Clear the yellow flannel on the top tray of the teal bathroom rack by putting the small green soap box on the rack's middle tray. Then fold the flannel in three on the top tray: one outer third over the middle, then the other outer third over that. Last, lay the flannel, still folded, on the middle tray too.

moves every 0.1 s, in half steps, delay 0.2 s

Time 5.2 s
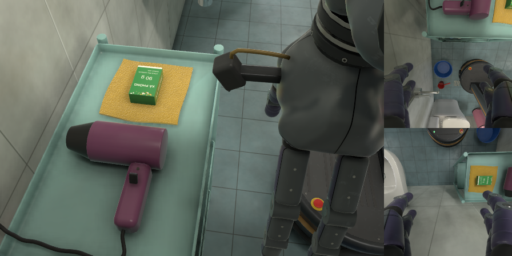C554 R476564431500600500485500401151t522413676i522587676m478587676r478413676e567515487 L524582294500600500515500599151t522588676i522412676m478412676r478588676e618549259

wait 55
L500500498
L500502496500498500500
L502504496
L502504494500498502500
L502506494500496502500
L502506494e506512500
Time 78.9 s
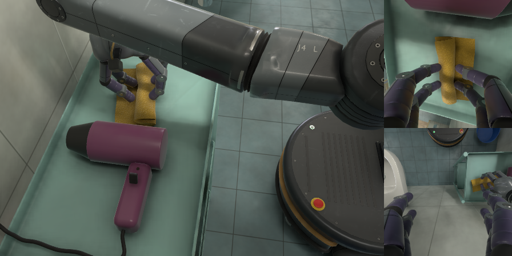C554 R475564431500600500485500401151t522413676i522587676m478587676r478413676e567516486 L469631373513599501401513499030t522525676i522476676m478475676r478525676e551570316

L494500500500500502500t500504500i500496500m500496500r500504500
L494502500t500504500i500496500m500496500r500504500
L494500500t500504500i500496500m500496500r500505500
L494500500500500498500t500503500i500496500m500496500
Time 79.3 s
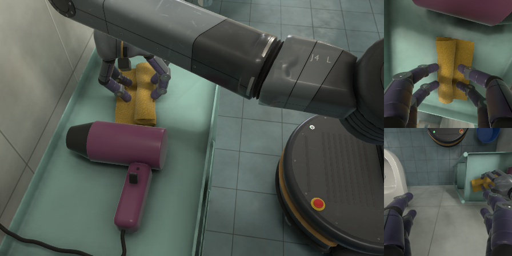C554 R476564431500600500485500401151t522413676i522587676m478587676r478413676e567516486 L469631372506600500400506493040t522530676i522470676m478470676r478530676e552571313

L494500500500500496500t500504500i500496500m500496500r500504500
L496502500502500494500t500504500i500496500m500496500r500504500
L498506500502500494500
L498506500500500494500
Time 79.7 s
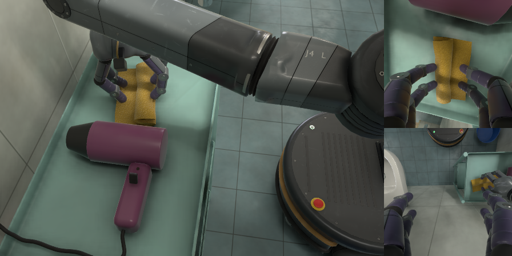C554 R476564431500600500485500401151t522413676i522587676m478587676r478413676e567516486 L467631372508600500401508493050t522534676i522466676m478465676r478534676e551570315

L500506500500500496500
L500508500500500496500r500501500
hold
Li500501500m500501500r500499500
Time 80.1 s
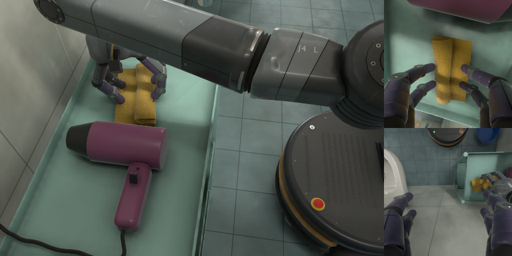C554 R476564431500600500485500401151t522413676i522587676m478587676r478413676e567516486 L467632372512599501401512493055t522537676i522463676m478463676r478536676e550570317

L500508498500500498500t500496500i500506499m500506499r500494499
L498508498t500493499i500512498m500511498r500489498
L498506500500500496500t500488498i500518496m500518496r500482496
L498506500t500487497i500518496m500518496r500482496
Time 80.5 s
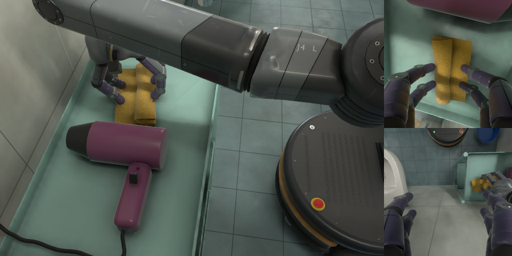C554 R476564431500600500485500401151t522413676i522587676m478587676r478413676e567516486 L467632372512599501401513493053t522536676i522464676m478464676r478535675e550570318

L496504500500500496500t500491499i500510498m500511498r500489498
Lt500496500m500504500r500497500
L498502500500500498500t500501501i500497501m500497501r500504502
L496502498500500498500t500505502i500492503m500492503r500509503
